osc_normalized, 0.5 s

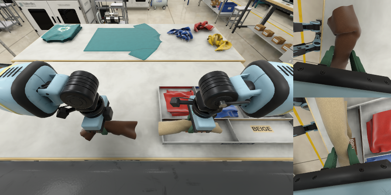R 347 -168 945, 0 0 -100, 100 0 0, 28. L 347 158 945, 0 0 -100, 100 0 0, 42. Base. Head 0 52. Camera 162 0 1361, 61 0 -79, 0 -100 0

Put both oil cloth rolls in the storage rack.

[0.000, 0.000, 0.000, 0.000, 0.000, 0.000, 0.67, 0.000, 0.000, 0.000, 0.000, 0.000, 0.000, 0.41, -0.015, -0.124, 0.002, 0.000, 0.000]
